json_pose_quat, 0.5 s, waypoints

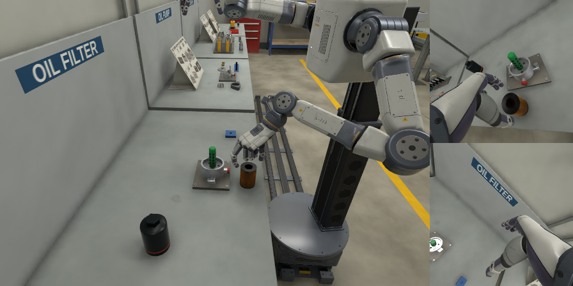R 557 6 534, 0 0 -100, 100 0 0, 96, tips 15 -12 123, 21 106 124, 4 106 125, -13 107 122, -28 104 102. L 428 265 108, 0 0 -100, -98 -21 0, 76, tips 15 -2 125, 24 -92 126, 6 -92 126, -10 -41 66, -21 -40 59. Base. Camera 599 944 618, -7 -84 -54, -100 9 -1
{"right": {"position": [0.557, 0.006, 0.534], "rotation": [0.000, -0.707, -0.707, 0.000], "gripper": 0.096, "thumb": [0.015, -0.012, 0.123], "index": [0.021, 0.106, 0.124], "middle": [0.004, 0.106, 0.125], "ring": [-0.013, 0.107, 0.122], "little": [-0.028, 0.104, 0.102]}, "left": {"position": [0.428, 0.265, 0.108], "rotation": [0.000, -0.777, 0.629, 0.000], "gripper": 0.076, "thumb": [0.015, -0.002, 0.125], "index": [0.024, -0.092, 0.126], "middle": [0.006, -0.092, 0.126], "ring": [-0.010, -0.041, 0.066], "little": [-0.021, -0.040, 0.059]}, "base": [0.000, 0.000, 0.000]}

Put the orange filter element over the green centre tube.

{"left": {"position": [0.425, 0.262, 0.088], "rotation": [0.003, -0.777, 0.629, -0.011], "gripper": 0.069, "thumb": [0.015, -0.005, 0.125], "index": [0.024, -0.088, 0.126], "middle": [0.006, -0.087, 0.126], "little": [-0.022, -0.039, 0.058]}, "base": [0.000, -0.001, -0.001]}
